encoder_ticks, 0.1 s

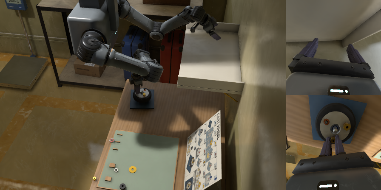R joints 66 -5 -116 103 -72 -28 -10, 204 50 84, 0 0 -100, 48 -88 0, 16. L joints 46 12 -18 97 -28 -107 42, 662 243 462, 59 38 -71, -22 92 31, 94. Torso joints 618. Base. Camera 529 -1406 1459, -14 71 -69, 98 18 -2
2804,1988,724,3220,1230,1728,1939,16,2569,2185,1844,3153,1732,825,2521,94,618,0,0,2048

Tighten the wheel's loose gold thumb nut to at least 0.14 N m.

2803,1987,721,3218,1235,1728,2238,0,2569,2186,1843,3153,1732,825,2522,94,619,0,0,2048
